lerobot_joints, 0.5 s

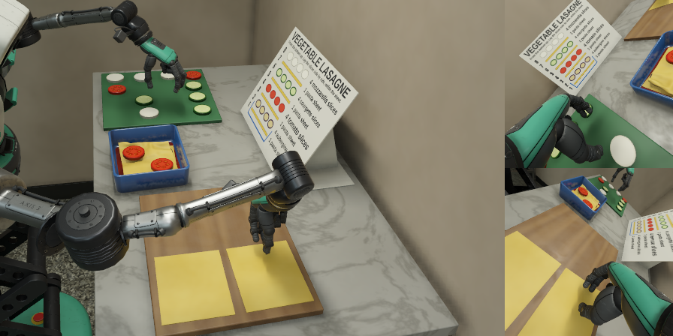R joints 103 47 -75 53 107 -96 -78, 611 -348 66, -1 -18 -98, 4 98 -18, 27, tips 15 26 124, 24 68 126, 6 68 126, -10 41 65, -21 39 59. L joints 96 81 -68 113 89 -67 9, 525 298 103, 0 -1 -100, -91 41 0, 62, tips 15 -8 124, 24 -85 125, 6 -85 125, -10 -40 66, -21 -39 59. Torso joints 158. Base. Camera 317 -1045 771, 28 77 -57, 95 -30 6
{"right_j1.pos": 102.6, "right_j2.pos": 47.0, "right_j3.pos": -74.8, "right_j4.pos": 52.9, "right_j5.pos": 107.3, "right_j6.pos": -96.3, "right_j7.pos": -78.4, "right_grip.pos": 29, "right_thumb_x.pos": 14.8, "right_thumb_y.pos": 25.5, "right_thumb_z.pos": 124.3, "right_index_x.pos": 23.9, "right_index_y.pos": 68.0, "right_index_z.pos": 125.7, "right_middle_x.pos": 6.2, "right_middle_y.pos": 68.0, "right_middle_z.pos": 125.8, "right_ring_x.pos": -10.3, "right_ring_y.pos": 40.7, "right_ring_z.pos": 65.4, "right_little_x.pos": -21.4, "right_little_y.pos": 38.9, "right_little_z.pos": 59.4, "left_j1.pos": 95.9, "left_j2.pos": 80.6, "left_j3.pos": -67.7, "left_j4.pos": 113.3, "left_j5.pos": 89.2, "left_j6.pos": -67.0, "left_j7.pos": 9.2, "left_grip.pos": 64, "left_thumb_x.pos": 14.8, "left_thumb_y.pos": -8.0, "left_thumb_z.pos": 124.4, "left_index_x.pos": 24.2, "left_index_y.pos": -84.6, "left_index_z.pos": 125.3, "left_middle_x.pos": 6.5, "left_middle_y.pos": -84.8, "left_middle_z.pos": 125.2, "left_ring_x.pos": -9.8, "left_ring_y.pos": -39.9, "left_ring_z.pos": 66.1, "left_little_x.pos": -20.9, "left_little_y.pos": -39.5, "left_little_z.pos": 59.4, "t1.pos": 158.2, "forward.pos": 0.0, "left.pos": 0.0, "turn_left.pos": 0.0}

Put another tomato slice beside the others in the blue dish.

{"right_j1.pos": 102.2, "right_j2.pos": 46.7, "right_j3.pos": -75.0, "right_j4.pos": 52.5, "right_j5.pos": 107.3, "right_j6.pos": -96.1, "right_j7.pos": -78.7, "right_grip.pos": 28, "right_thumb_x.pos": 14.9, "right_thumb_y.pos": 25.6, "right_thumb_z.pos": 124.3, "right_index_x.pos": 23.9, "right_index_y.pos": 68.1, "right_index_z.pos": 125.7, "right_middle_x.pos": 6.3, "right_middle_y.pos": 68.0, "right_middle_z.pos": 125.8, "right_ring_x.pos": -10.3, "right_ring_y.pos": 40.7, "right_ring_z.pos": 65.0, "right_little_x.pos": -21.2, "right_little_y.pos": 38.8, "right_little_z.pos": 59.3, "left_j1.pos": 96.1, "left_j2.pos": 78.2, "left_j3.pos": -69.8, "left_j4.pos": 97.7, "left_j5.pos": 85.0, "left_j6.pos": -66.2, "left_j7.pos": 8.8, "left_grip.pos": 64, "left_thumb_x.pos": 15.1, "left_thumb_y.pos": -8.3, "left_thumb_z.pos": 124.4, "left_index_x.pos": 24.1, "left_index_y.pos": -84.7, "left_index_z.pos": 125.2, "left_middle_x.pos": 6.5, "left_middle_y.pos": -84.8, "left_middle_z.pos": 125.1, "left_ring_x.pos": -9.9, "left_ring_y.pos": -39.9, "left_ring_z.pos": 65.7, "left_little_x.pos": -21.1, "left_little_y.pos": -39.9, "left_little_z.pos": 59.1, "t1.pos": 160.9, "forward.pos": 0.0, "left.pos": -0.1, "turn_left.pos": 0.0}
